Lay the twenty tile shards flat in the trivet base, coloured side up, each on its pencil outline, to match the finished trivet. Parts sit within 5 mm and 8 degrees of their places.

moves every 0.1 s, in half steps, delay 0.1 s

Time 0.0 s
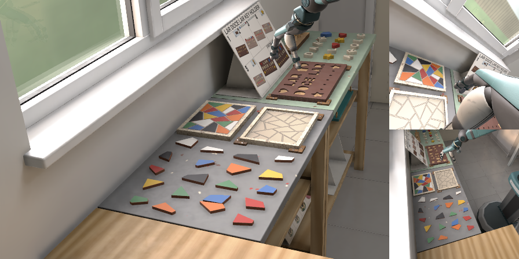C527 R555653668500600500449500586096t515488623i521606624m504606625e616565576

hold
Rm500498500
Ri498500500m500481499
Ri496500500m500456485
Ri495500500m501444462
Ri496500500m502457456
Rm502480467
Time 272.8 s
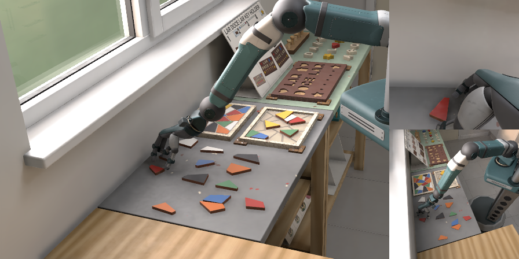C527 R454712626459584465436500576035t515512624i515581626m506544575e551602610

R501504504
R501508504
R500510503
R498510501
R500508500
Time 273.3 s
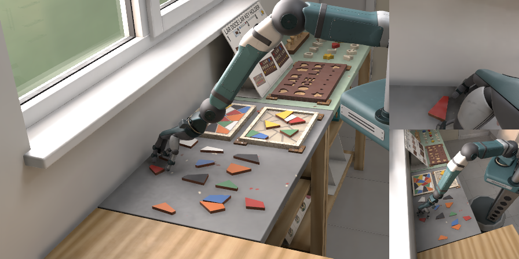C527 R454714627459584465436500577035t515512624i515581626m506544575e551603610

R501506502
R500504500503496495500
R497500497508490491500
R495498494511484488500
R495498494515480487500
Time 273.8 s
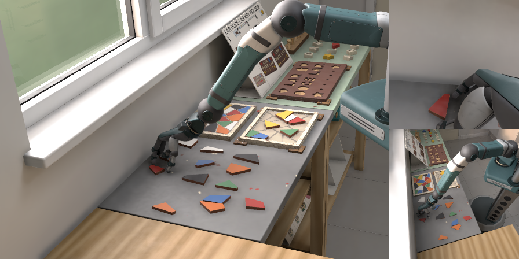C527 R454715626465587467432500573035t515512624i515581626m506544575e551605610

R495498494517478486500
R493498492517478486500
R493496492517476486500
R493498492518474487500
R495498491518474490500
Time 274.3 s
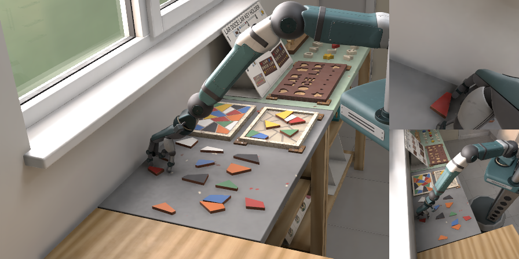C527 R453715625483596476418500557035t515512624i515581626m506544575e550605609

R495498491516476491500
R495498491516474491500
R496500490516474491500
R498500489518474493500
R498500489519472494500
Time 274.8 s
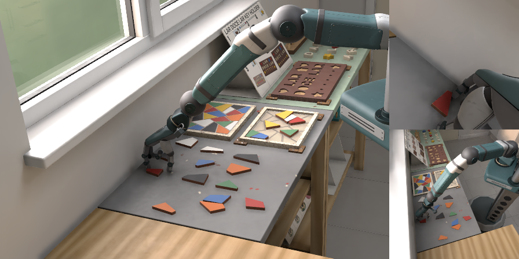C527 R452715623496599490406500535035t515512624i515581626m506544575e549607607

R499498490517474496500
R499498490517474496500
R501500489519474497500
R501500489517474498500
R501500489518474500500
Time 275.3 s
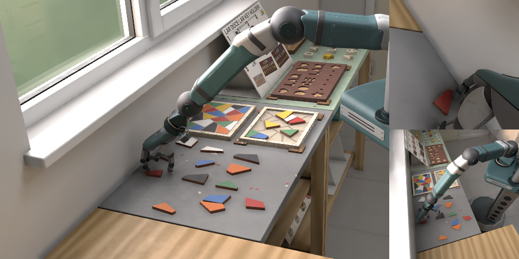C527 R452715621501600507401500510035t515512624i515581626m506544575e549608605

R501500489518472500500
R504500489518474500500
R504500489520474501500
R504500489520474504500
R502500487520474504500
